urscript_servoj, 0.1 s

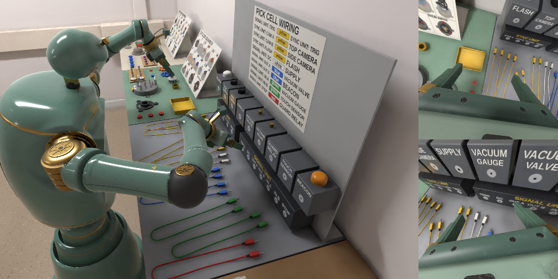R joints 110 40 -98 120 65 -68 86, 578 -73 147, 68 35 -65, 47 -88 2, 110. L joints 96 84 -50 126 128 -116 80, 454 381 256, 50 0 -87, 0 -100 0, 110. Torso joints 229. Camera 281 -844 742, 23 78 -58, 96 -29 0
servoj([1.9119, 0.7041, -1.7188, 2.1011, 1.1398, -1.1870, 1.4997]) # right
rq_move(0) # right
servoj([1.6830, 1.4612, -0.8780, 2.2056, 2.2341, -2.0316, 1.3974]) # left
rq_move(0) # left
set_torso([0.229])

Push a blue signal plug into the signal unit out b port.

servoj([1.9043, 0.7014, -1.7058, 2.1313, 1.3223, -1.4116, 1.7466]) # right
servoj([1.6873, 1.4605, -0.8765, 2.2058, 2.2406, -2.0386, 1.4014]) # left
set_torso([0.227])
